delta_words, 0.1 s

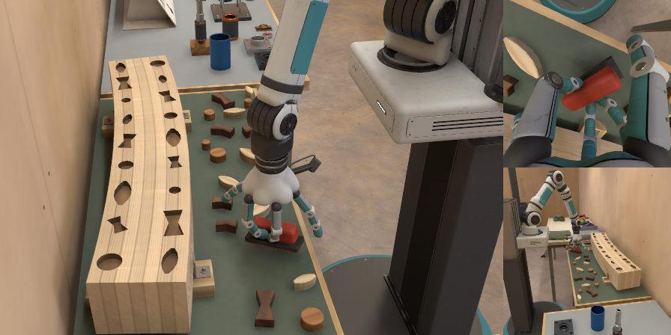R 36 766 928, 0 100 1, -41 1 -91, 26, tips 0 -25 146, 89 -29 145, 12 16 145, -4 17 143, -112 -36 130. Base. Camera 826, 0 56 83, 100 0 0

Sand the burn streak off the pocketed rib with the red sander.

R right 3 down 24 near 14 tipaway 0 close 15t500524486i500500500m494480489r500482492l500500500
